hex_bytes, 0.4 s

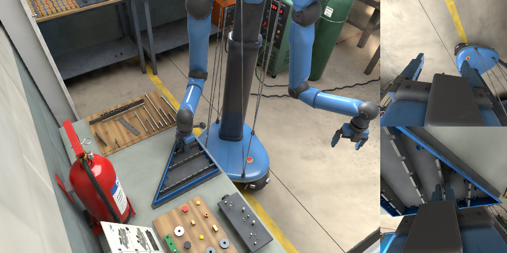R -38 1124 827, 0 100 0, -51 0 86, 13. L 694 1043 774, 0 100 0, -99 0 17, 94. Base. Camera 1154, -1 76 65, 100 2 0

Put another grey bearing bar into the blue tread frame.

88A87A6778037FE895DDB800800800800800800000800800800
